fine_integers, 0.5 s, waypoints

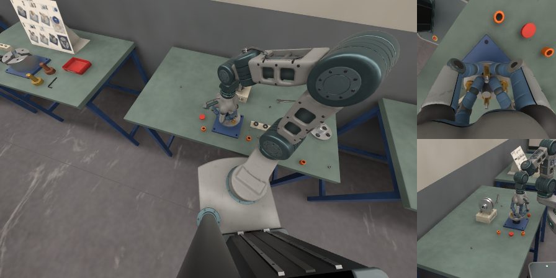R 383 49 103, 0 0 -100, 92 -39 0, 20, tips 0 -19 157, 20 0 158, 0 19 157, -19 0 157. Base. Camera 0 158 684, 42 -4 -91, -9 -100 0
38318,4881,10293,-26143,-17380,15,1966,0,-1933,15706,1973,0,15753,0,1933,15694,-1924,0,15712,0,0,0

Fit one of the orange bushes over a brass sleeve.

38324,4886,13496,-26143,-17380,14,3727,0,-2833,15706,2773,0,15753,0,2833,15694,-2824,0,15712,24,2,3
